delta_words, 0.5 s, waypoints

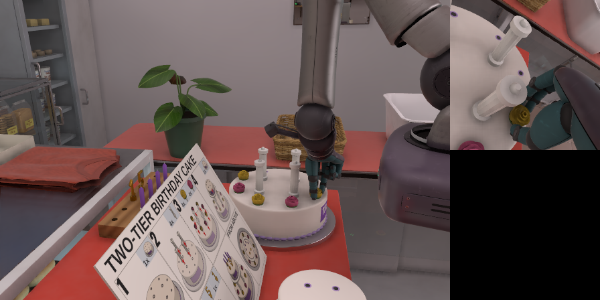R 213 430 873, 0 100 0, 45 0 89, 23, tips 15 25 124, 24 64 126, 6 63 125, -10 43 56, -22 42 51. Base. Camera 539, -1 35 94, 100 2 0

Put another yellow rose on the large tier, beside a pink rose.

R up 36 away 1 open 18t500494500i500510500m500511500r500498507l501498505 B500500500
